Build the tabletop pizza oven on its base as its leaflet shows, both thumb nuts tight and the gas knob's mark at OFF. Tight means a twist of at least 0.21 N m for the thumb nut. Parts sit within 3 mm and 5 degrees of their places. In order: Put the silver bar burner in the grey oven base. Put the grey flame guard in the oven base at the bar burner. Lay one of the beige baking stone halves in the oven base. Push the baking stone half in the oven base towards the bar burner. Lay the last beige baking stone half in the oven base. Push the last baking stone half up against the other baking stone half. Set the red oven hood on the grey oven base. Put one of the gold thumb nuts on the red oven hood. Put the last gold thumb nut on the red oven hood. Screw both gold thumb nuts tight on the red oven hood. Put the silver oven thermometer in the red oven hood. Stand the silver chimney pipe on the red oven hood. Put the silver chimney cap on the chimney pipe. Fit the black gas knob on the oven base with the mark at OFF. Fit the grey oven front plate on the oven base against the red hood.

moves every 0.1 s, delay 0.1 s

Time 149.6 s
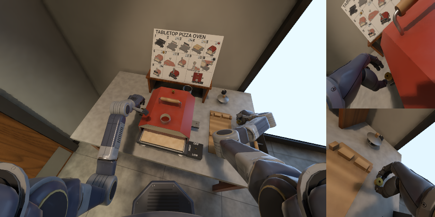C553 R624677355500600501526499597019t515529624i525564626m506562625r490540558l478541552e556615292 L464654366502598521475521406037t515479624i524427626m506428626r490460566l479461559e443632258 E500553

R461472492t503525491i497484495m500489495
R454479492t503528489i497483494m500487494r499501499
R450485492t504530488i497482493r499501499e463511477
R449487492e465510475
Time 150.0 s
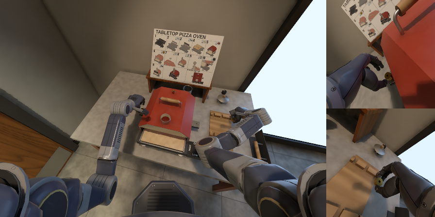C553 R607669353500600501526499597019t515529624i524564626m506562625r490541557l478541551e539621284 L465654366502598521475521406037t515479624i524427626m506428626r490460566l479461559e444632258 E500553

R449487491r500502499e470510471
R450486490499500501500
R451483490
R452481490
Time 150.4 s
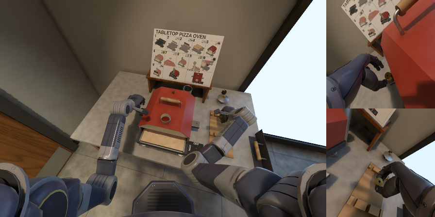C553 R585662349500600500526500597018t515529624i524564626m506562625r490543556l478542551e528625269 L465654366502598521475521406037t515479624i524427626m506428626r490460566l479461559e444632258 E500553

R452480491e483502474
R452481491e483500477
R453486492e486499478
R457493493e489499480
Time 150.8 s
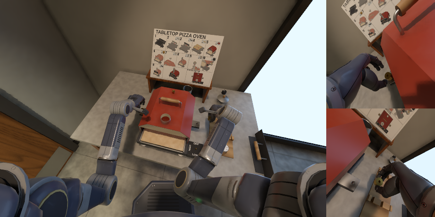C553 R564654346500600500526500597018t515529624i524564626m506562625r490543556l478542551e521626257 L465654366502598521475521406037t515479624i524427626m506428626r490460566l479461559e444632258 E500553

R464501495
R473508496
R483508497
R493504498
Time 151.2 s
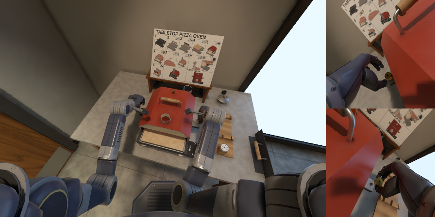C553 R551656345500600500526500597018t515529624i524564626m506562625r490543556l478542551e520627250 L465654367502598521475521406037t515479624i524427626m506428626r490460566l479461559e444632259 E500553

R499501498499499500500
hold
hold
R500500499
R501502498
